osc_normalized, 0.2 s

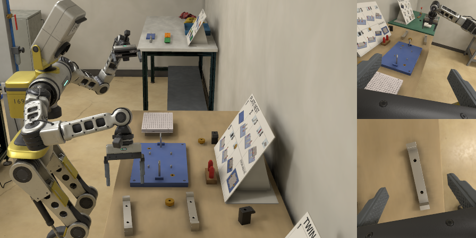R 414 -593 138, 4 -37 -93, -99 -11 0, 98. L 373 193 320, 20 -96 -22, -98 -19 -5, 110. Base. Camera 532 -1764 869, 4 92 -40, 100 -4 1

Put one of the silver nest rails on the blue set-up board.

[0.000, 0.001, -0.146, -0.004, 0.002, 0.000, -0.06, 0.000, 0.000, 0.000, 0.000, 0.000, 0.000, -1.00, 0.000, 0.000, 0.000]
